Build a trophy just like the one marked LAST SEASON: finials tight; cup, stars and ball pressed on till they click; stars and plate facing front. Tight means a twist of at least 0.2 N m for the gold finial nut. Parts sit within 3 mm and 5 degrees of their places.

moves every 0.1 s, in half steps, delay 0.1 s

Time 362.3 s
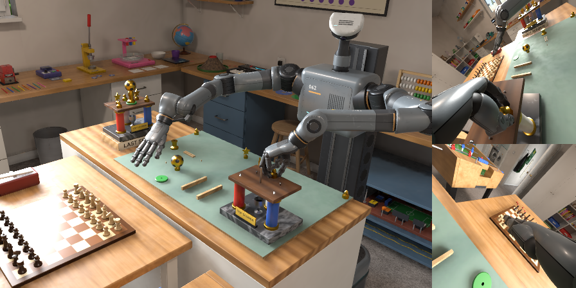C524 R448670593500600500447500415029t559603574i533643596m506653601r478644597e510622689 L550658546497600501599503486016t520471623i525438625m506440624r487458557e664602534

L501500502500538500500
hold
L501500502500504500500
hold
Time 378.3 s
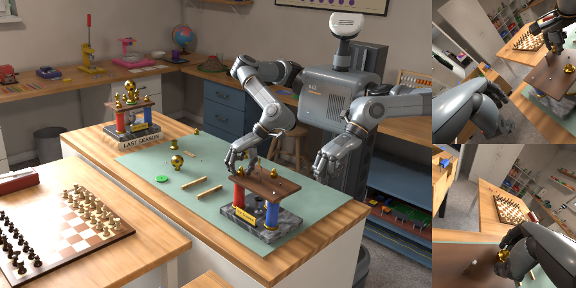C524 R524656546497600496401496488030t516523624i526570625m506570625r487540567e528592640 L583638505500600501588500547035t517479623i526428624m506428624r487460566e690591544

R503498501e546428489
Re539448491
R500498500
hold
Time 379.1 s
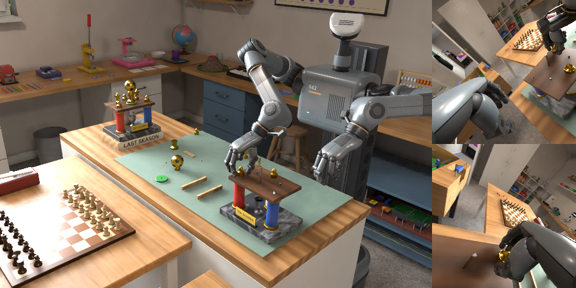C524 R524656546498600496406497466030t516523624i526570625m506570625r487540567e535577640 L583638504500600501588500547035t517479623i526428624m506428624r487460566e690591544

R498500504501396502500e452502568
R498502501500398500500
R499500498500404500500e476504540
R497500499500418500500
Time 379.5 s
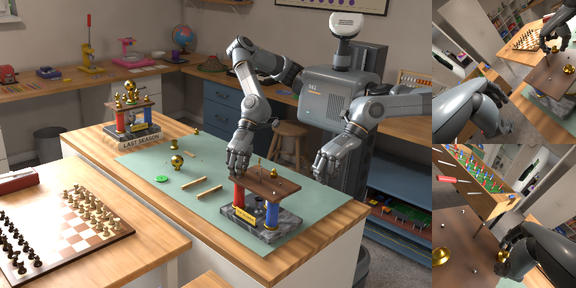C524 R524657546500600498464498407030t516523624i526570625m506570625r487540567e524576656 L583638505500600501588500547035t517479623i526428624m506428624r487460566e690591544

R497496499497430499500
R500500500498436501500e469554515
R498500501501436502500e463586513
R496500501501432502500e468606502
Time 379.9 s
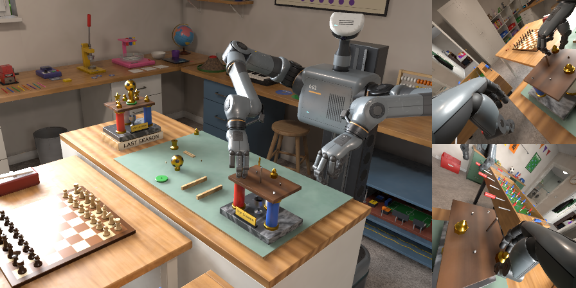C524 R524656546500600498508497400030t516523624i526570625m506570625r487540567e520582658 L583638505500600501588500547035t517479623i526428624m506428624r487460566e690591544

R497500499500428500500t500501500i500499500e483612485
R498502501500420500500t500505500i499495500m500495500
R497502502501410502500
R500500500498424501500t500505500i499494500m500495500
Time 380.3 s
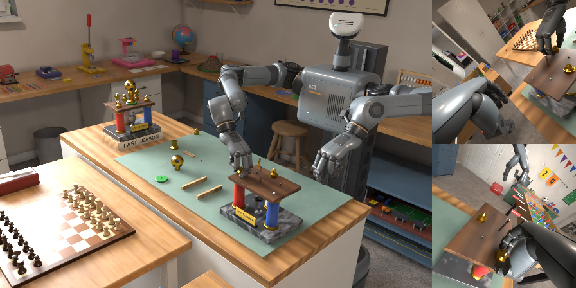C524 R523656546501600498568498427023t516527624i525567625m506566625r487540567e519606650 L583638505500600501588500547035t517479623i526428624m506428624r487460566e690591544

R503502501500462500500t500504500i500499500m500495500
Rt500499500m500495500
Rm500495500
R500500500501522502500t501503499i500497499m500499499
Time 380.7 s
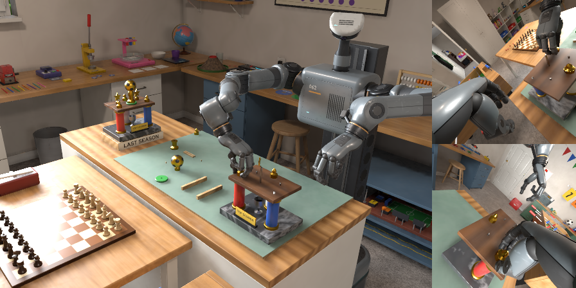C524 R523656546502600498579497439021t516527624i525566625m506562625r487540567e521608646 L583638505500600501588500547035t517479623i526428624m506428624r487460566e690591544

R497500499501562502500t501510498i499494498m500497498r500500498
R499500503500586500500t502517496i499491498m500494497r500500497e463452575
R502498503498586501500t502520494i499489497m500493497r500500497e482422555
R503500501498580501500r500500497e507396529
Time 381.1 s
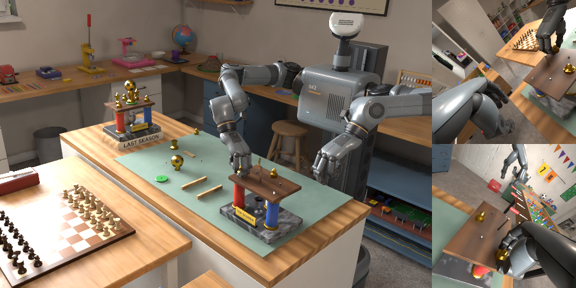C524 R523657546500600499543499410017t516530623i525566625m506560624r487540565e516603655 L583638505500600501588500547035t517479623i526428624m506428624r487460566e690591544

R503500501497572499500t503517495r500500497e522394512
R501498502497568499500t504518495r500500497
R500498500500566500500r500500497e518458495
R500500500500570500500
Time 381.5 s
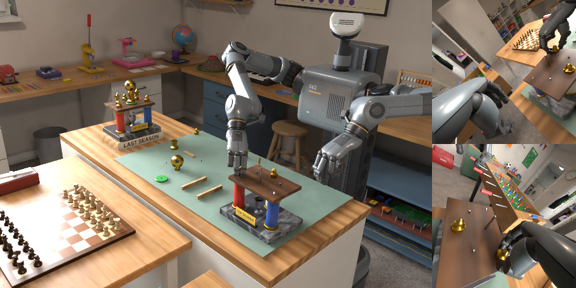C524 R523657547499600498490498401016t515530623i525565625m506560624r487540561e520583659 L583638505500600501588500547035t517479623i526428624m506428624r487460566e690591544

R500500500498580501500r500501497
R500500500498588501500
R499500498499596503500e535494443
R499500498501602502500r500501499
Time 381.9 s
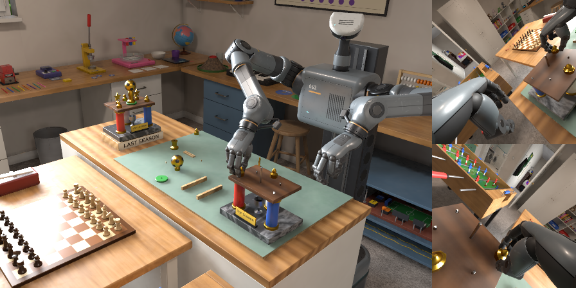C524 R523657547498600498434498425016t516529623i525565625m506559623r487541558e523580654 L583638505500600501588500547035t517479623i526428624m506428624r487460566e690591544

R498500497501604502500e556504422
R498500497501604502500
R498500497501604502500
R498500497501602502500e571544422
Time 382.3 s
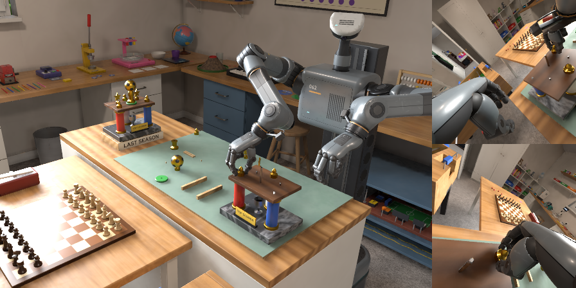C524 R523657547497600500400497494016t514529624i525564625m506559623r487542557e534581638 L583638505500600501588500547035t517479623i526428624m506428624r487460566e690591544

R498498497501592502500t506520494r500501499
R495498496501582502500t506519494i499491497m500496498
R496500498500560500500t503509498i500496499m500498499
R497498499500528500500t500499500i500501500m500499500r500499501
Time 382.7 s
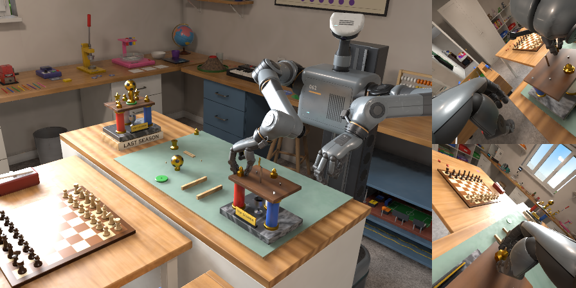C524 R523657547497600502420497559017t514528624i525564625m506560624r486543556e550595621 L583638505500600501588500547035t517479623i526428624m506428624r487460566e690591544

Rm500500499
Rt500498500i500501500m500501500
R497500499t501499500i500502500m500502500
Rt501498500i500504500m500503500
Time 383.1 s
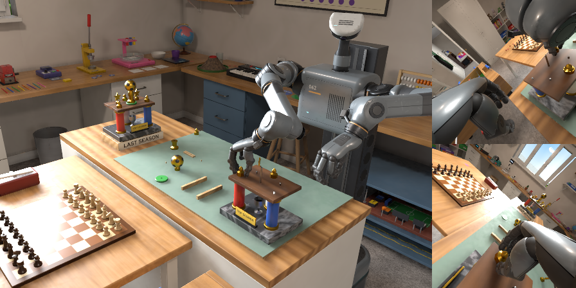C524 R523656547497600502422497562022t513525624i525565625m506561624r487542557e551596621 L583638505500600501588500547035t517479623i526428624m506428624r487460566e690591544

Rt502497500i500505500m500509500r500499504
Rt503498500r500499505
Rt502500500m500505501r500499506
Rr500500505
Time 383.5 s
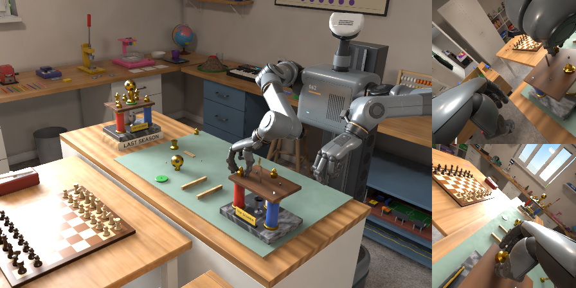C524 R523656547497600502421497562031t516522624i526570625m506569624r487541561e552596621 L583638505500600501588500547035t517479623i526428624m506428624r487460566e690591544

Rt501501500r500500504
hold
hold
R500500500500466500500r500500501
